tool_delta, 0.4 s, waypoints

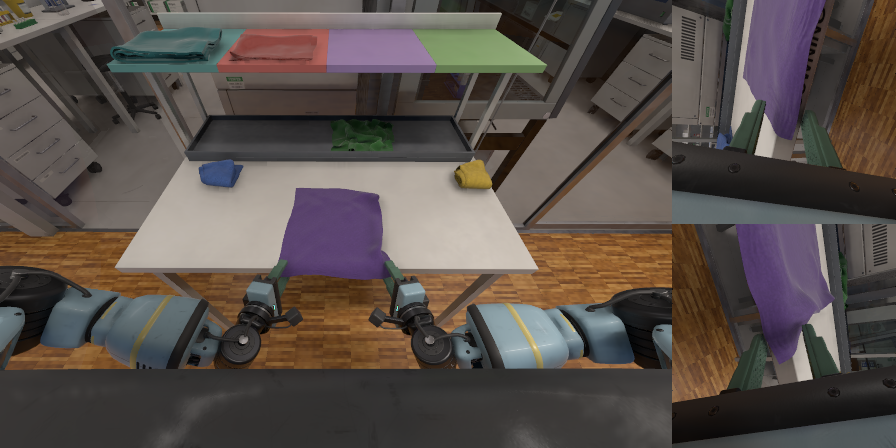R 133 549 280, -20 33 92, 0 -94 34, 39. L -132 548 282, 21 33 92, 0 94 -34, 40. Base. Head 0 52. Camera 1348, 0 78 62, 100 0 0

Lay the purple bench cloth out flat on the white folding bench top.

R501509495502500500487 L501491495500500500486 B501500500 E500500
